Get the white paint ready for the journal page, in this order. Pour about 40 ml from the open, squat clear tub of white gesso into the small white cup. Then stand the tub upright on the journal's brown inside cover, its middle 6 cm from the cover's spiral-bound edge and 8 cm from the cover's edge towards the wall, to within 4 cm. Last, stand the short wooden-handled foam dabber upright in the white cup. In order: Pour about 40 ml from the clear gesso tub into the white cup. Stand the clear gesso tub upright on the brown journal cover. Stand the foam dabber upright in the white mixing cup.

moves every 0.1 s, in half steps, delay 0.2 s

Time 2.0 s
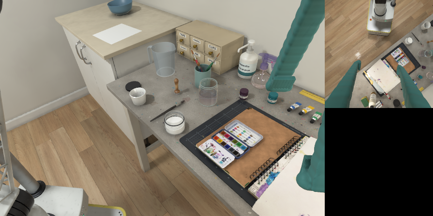C541 R542573315500600500516500599190e420508323

hold
R498500502
R495504507502502502497
R491510514503506503507
R486516520506508507496
R480522527506510509500
R477528534509512510491
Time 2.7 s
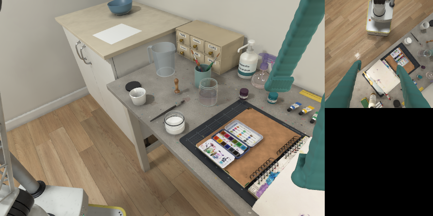C541 R541574316499600501518499598187e420508323

R473530543511514512500
R470534548514518515493
R465536555514520517500
R464540557516520517495
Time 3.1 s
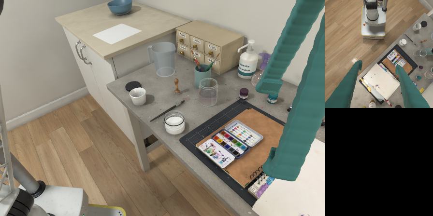C541 R536579323492599506526496596178e420508323

R461544562517522519500
R459546563519524520493
R458550567519524520500
R454550568519526520494
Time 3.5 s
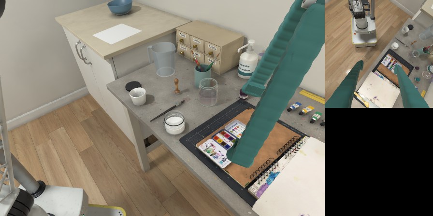C541 R529588336482597518541491591166e421508323

R453554572519526520500
R453556574519526522493
R453556574519526522500
R455556572519526520494
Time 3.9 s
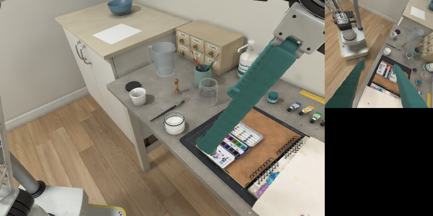C541 R519599350473590533559488580152e419507323

R458554569519526520500
R462554566519526520495
R463552564517526519500
R463548562516524517495
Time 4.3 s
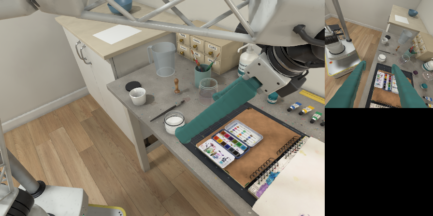C541 R510611366467580550574489566138e417506322

R466548557514522515500
R471546552514520515496
R473542545511518514500
R478538540509516512497
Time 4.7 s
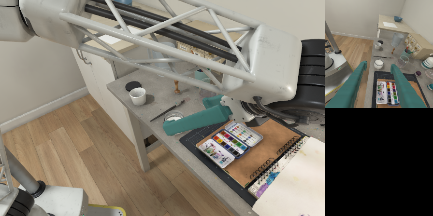C541 R502622379467569564586493551128e416506321

R481532533509514510500
R487530525506512507500
R490522519505508505500
R495514513503506503500
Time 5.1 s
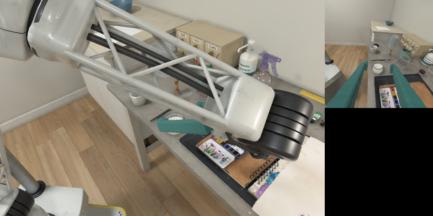C541 R497630387469560573592498540121e416506321

R497510507
hold
hold
hold
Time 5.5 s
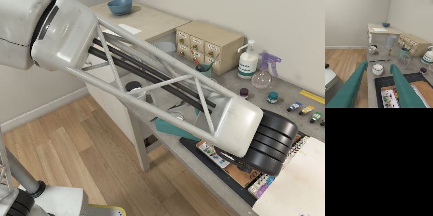C541 R496633390471557577593500536121e417506320

R499504504500500500503
R498510509500500500495
R493520514
R489526517500500500490
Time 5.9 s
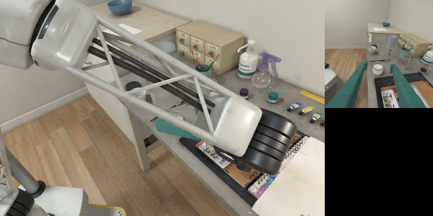C541 R496634391471557576593500536121e417506321

R486532522
R485534524500500500497
R486536528
R488536529500500500496
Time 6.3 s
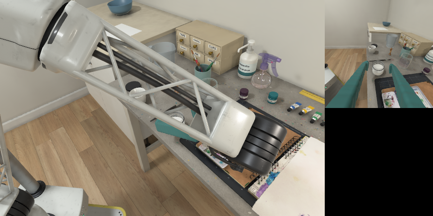C541 R494639394470557577593500536111e418507322

R490532529
R491526525
R494518518
R494514512
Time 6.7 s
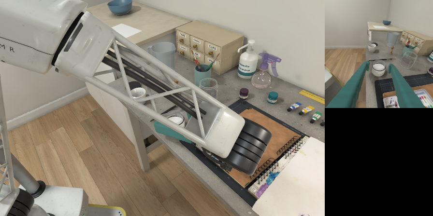C541 R491647400470557577593501536104e421508324

R495506507
R498500502500500498503
hold
hold
